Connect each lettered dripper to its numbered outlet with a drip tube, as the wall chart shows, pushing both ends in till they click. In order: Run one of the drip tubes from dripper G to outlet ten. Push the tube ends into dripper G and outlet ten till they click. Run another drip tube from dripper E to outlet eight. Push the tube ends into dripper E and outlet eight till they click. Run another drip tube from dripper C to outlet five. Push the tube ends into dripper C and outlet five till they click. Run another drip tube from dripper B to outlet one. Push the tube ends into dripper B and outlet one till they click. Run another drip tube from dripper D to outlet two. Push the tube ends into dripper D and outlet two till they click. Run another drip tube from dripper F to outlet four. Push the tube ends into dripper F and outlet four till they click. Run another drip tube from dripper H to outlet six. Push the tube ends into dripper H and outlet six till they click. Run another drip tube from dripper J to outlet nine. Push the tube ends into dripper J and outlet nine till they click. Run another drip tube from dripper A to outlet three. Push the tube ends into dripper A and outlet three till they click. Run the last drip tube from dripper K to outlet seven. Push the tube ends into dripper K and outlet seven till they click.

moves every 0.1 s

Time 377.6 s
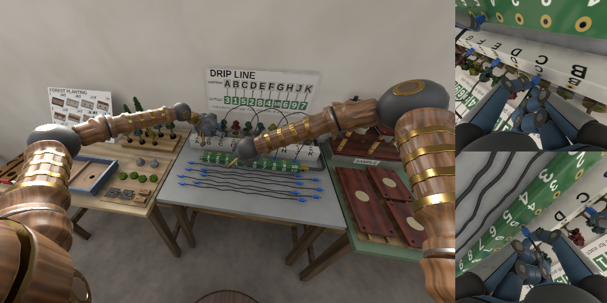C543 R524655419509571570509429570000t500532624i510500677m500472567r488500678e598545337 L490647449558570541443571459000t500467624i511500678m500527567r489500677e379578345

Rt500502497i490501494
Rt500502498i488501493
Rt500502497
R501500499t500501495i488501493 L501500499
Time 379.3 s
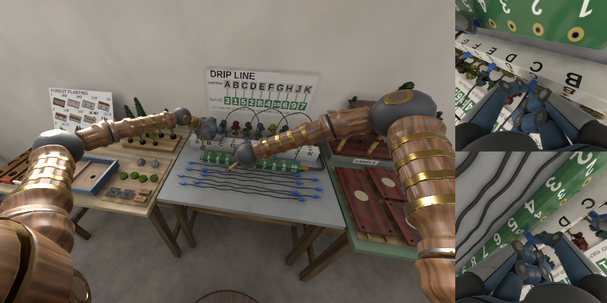C543 R523660420509570571509428569000t500532623i509508676m500472567r487509677e597551340 L489652450558570542443572460000t500468624i511490677m500527567r489490676e379583346

R502503500497500500500 L501504500498499501500
R503497501 L502499501497499502500
R502497501497500501500 L502498500498500502500
R502499499
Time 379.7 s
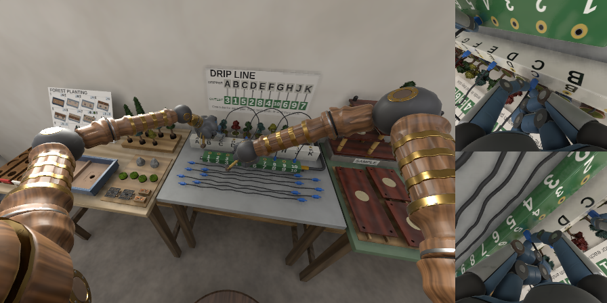C543 R524658419509572569509430571000t500532624i509503676m500472567r487504677e598549338 L490650450557571541443570458000t500468623i511495677m500527567r489495677e380581345

Rt500502497i491495495 Lt500499495r509509496
Rt500502498i490493495
Rt500502497i490492494 Lt500498496r509509496
Rt500501495i489491493 Lt500498497r510509495
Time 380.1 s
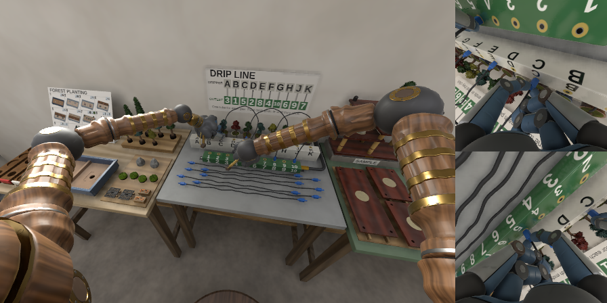C543 R524658419509572569509431571000t500533625i510501677m500472567r487503678e598549338 L490650449557571541443570458000t500468624i511496677m500527567r489497677e380581345

Rt500501495i488492492 Lt500498498r512509493
Lt500498497i506500501r494505501
Lt500499495
hold
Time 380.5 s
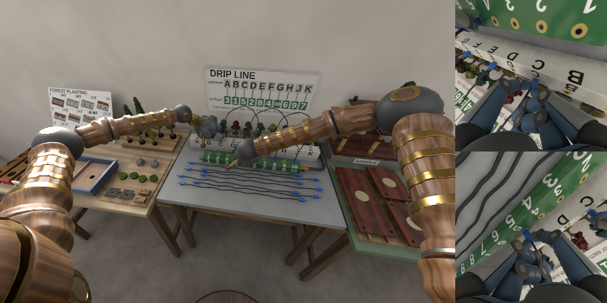C543 R524658419508572569509431571000t500532624i510500676m500472567r487502678e598549338 L490651449557572541442570458000t500467624i515496678m500527567r485500678e380581345

Li506501500r494501500
Lt500498496i506501500r494497500
Lt500498497i506502500r494497500
Lt500498498i503502501r497499500
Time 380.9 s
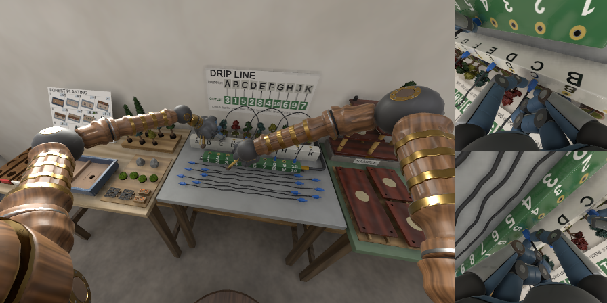C543 R524658419509572569509431571000t500532623i510500676m500472567r487502678e598549338 L490651449557572540442570457000t500468624i521497678m500527567r479499678e380581345

Li501502501
Lr500501501
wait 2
Rt500502497i506500501r494500500 Lt500499495i500501500
Rt500501495
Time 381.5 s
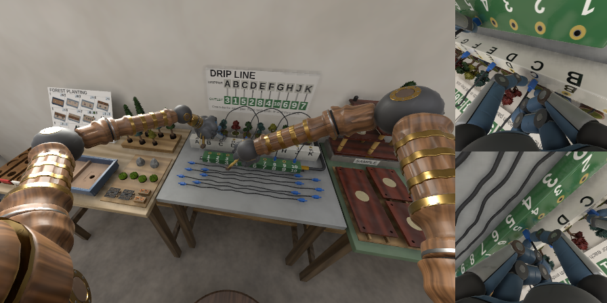C543 R524658419509572569509431571000t500532624i511500676m500472567r487502677e598549338 L490651449557572540442570457000t500467624i523500679m500527567r477500679e380581345

hold
Ri506499500r494499500 Lt500498497
Rt500502496i506499500r494500500
Rt500502497i506500500r496499500 Lt500498497
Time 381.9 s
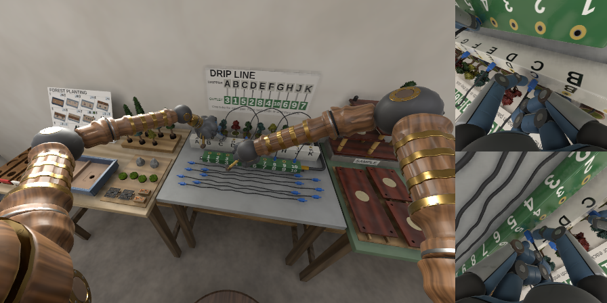C543 R524659418509572569509431572000t500532624i518500677m500472567r479502677e598549338 L490651449557572540442570457000t500467625i523500679m500527567r477500679e380581345

Rt500502498r498499501
Ri502500501
Rr500499501
Ri501500501r501499501 Lt500499496
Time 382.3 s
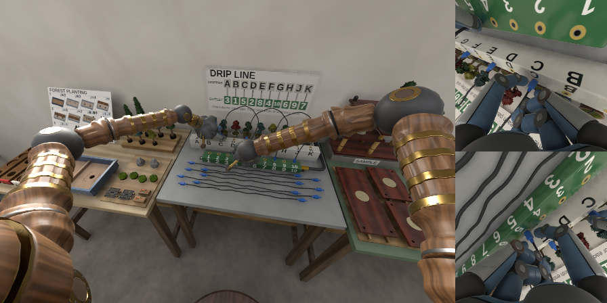C543 R524659418509572569509431572000t500533625i522500678m500472567r477501678e598549338 L490651449557572540442570457000t500467625i523500679m500527567r477500679e380581345

Ri500500501 Lt500499495
Rt500501496 Lt500499496
R501498498t500501495 L500498498
R501494492t500501496e499495499 L495494495t500498497
R501488484t500502497e501490497 L489488490t500498497
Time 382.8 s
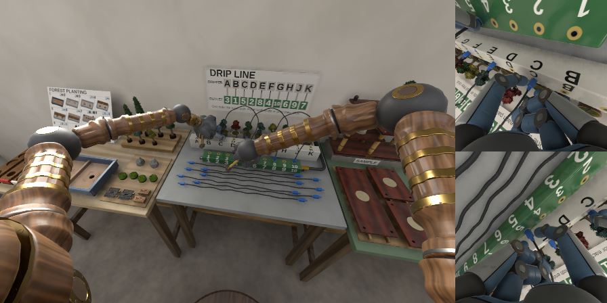C543 R524657416508572569509431572000t500532624i522500679m500472567r478500679e598547337 L488649448556572541442570457000t500467625i523500679m500527567r477500679e378580344

R504482474500498500500e510485493 L480482480500501500500e480491488
R510478467499496500500t500502497 L474478473499503501500e475487482
R514479467492490500500e536483480 L475480471496506506500e484481489
R517483470485484500500e548490473 L479484473492509512500t500499496
